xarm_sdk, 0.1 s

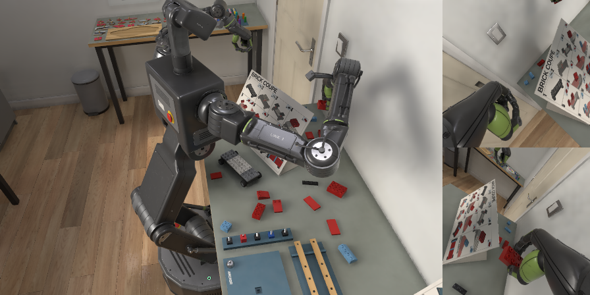R 445 -267 342, 2 -1 -100, 57 82 0, 24, tips 15 26 124, 20 65 125, 5 65 125, -10 43 56, -22 41 51. L 445 268 325, 0 0 -100, -77 64 -1, 0, tips 17 -42 106, 20 -51 108, 7 -45 64, -10 -42 57, -21 -42 52. Base. Camera -371 -935 1061, 36 65 -68, 85 -52 -5
right.set_servo_cartesian([445.1, -266.8, 342.2, 179.9, 1.6, 145.1])
right.set_gripper_position(215)
right.move_thumb(14.6, 25.6, 124.3)
right.move_index(19.6, 64.7, 125.2)
right.move_middle(5.3, 65.2, 125.0)
right.move_ring(-10.3, 43.2, 55.6)
right.move_little(-21.7, 41.4, 51.2)
left.set_servo_cartesian([445.4, 268.3, 324.6, -179.7, -0.1, -130.0])
left.set_gripper_position(0)
left.move_thumb(17.3, -42.0, 106.4)
left.move_index(19.5, -50.9, 107.6)
left.move_middle(6.8, -44.6, 64.2)
left.move_ring(-9.7, -42.3, 57.0)
left.move_little(-21.5, -41.5, 51.5)
base.move(0.0, 0.0, 0.0)

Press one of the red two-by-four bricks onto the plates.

right.set_servo_cartesian([445.6, -267.1, 344.2, 180.0, 2.2, 154.6])
right.set_gripper_position(86)
right.move_thumb(16.9, 69.1, 103.5)
right.move_index(19.9, 39.8, 114.8)
right.move_middle(5.2, 46.3, 116.0)
right.move_ring(-10.6, 43.5, 55.3)
right.move_little(-21.3, 41.4, 51.3)
left.set_servo_cartesian([445.4, 268.2, 324.6, -179.7, -0.2, -130.0])
left.move_thumb(21.2, -62.0, 91.4)
left.move_index(23.4, -32.0, 92.6)
left.move_middle(6.8, -44.6, 64.3)
left.move_ring(-9.8, -42.3, 57.0)
left.move_little(-21.9, -41.5, 51.9)
base.move(0.0, 0.2, 0.0)
